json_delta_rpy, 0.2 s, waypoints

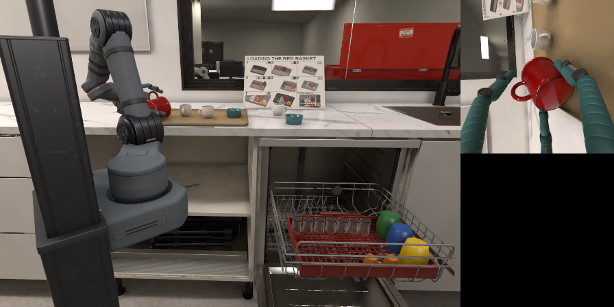R 319 528 770, 84 43 -32, 15 -76 -64, 96. Base. Camera -113 -624 958, 55 77 -33, 81 -58 0

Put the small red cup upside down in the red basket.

{"arm": {"position": {"x": 0.8, "y": -1.4, "z": 7.0}, "rotation": {"roll": 0.0, "pitch": 0.0, "yaw": 0.1}, "grip": 0.68}}
